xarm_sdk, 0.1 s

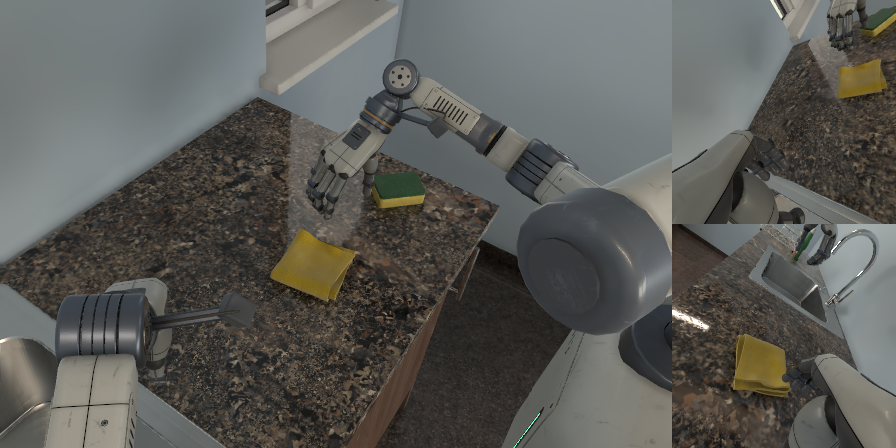R 481 -291 86, 1 4 -100, 27 96 4, 82, tips 15 -2 125, 21 96 125, 4 94 126, -12 95 122, -29 96 106. L 476 138 171, 0 0 -100, -75 67 0, 47, tips 15 -16 124, 21 -78 125, 4 -78 125, -13 -78 122, -28 -80 109. Camera 159 334 731, 34 -62 -71, -84 -54 8
right.set_servo_cartesian([481.4, -291.2, 86.4, 177.9, -0.1, 164.5])
right.set_gripper_position(729)
right.move_thumb(14.9, -2.1, 124.5)
right.move_index(21.2, 96.0, 125.3)
right.move_middle(4.0, 94.5, 125.7)
right.move_ring(-12.4, 95.2, 121.7)
right.move_little(-28.5, 96.4, 106.2)
left.set_servo_cartesian([476.2, 138.0, 171.1, 179.8, 0.1, -131.8])
left.set_gripper_position(413)
left.move_thumb(14.6, -16.2, 123.9)
left.move_index(20.6, -77.9, 125.1)
left.move_middle(4.2, -77.7, 125.2)
left.move_ring(-13.0, -78.2, 121.9)
left.move_little(-27.6, -80.2, 109.0)

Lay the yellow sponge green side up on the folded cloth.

right.set_servo_cartesian([478.4, -312.2, 93.6, 177.8, -0.2, 147.5])
right.set_gripper_position(757)
right.move_thumb(14.9, -3.3, 124.3)
right.move_index(21.2, 97.0, 125.1)
right.move_middle(4.0, 96.8, 125.6)
right.move_ring(-12.4, 96.8, 121.4)
right.move_little(-28.6, 97.3, 106.1)
left.set_servo_cartesian([476.2, 138.0, 171.0, 179.8, 0.2, -131.8])
left.set_gripper_position(412)
left.move_thumb(14.7, -16.6, 123.9)
left.move_index(20.6, -77.5, 125.0)
left.move_middle(4.3, -77.2, 125.1)
left.move_ring(-13.0, -77.8, 121.8)
left.move_little(-27.5, -79.9, 108.9)
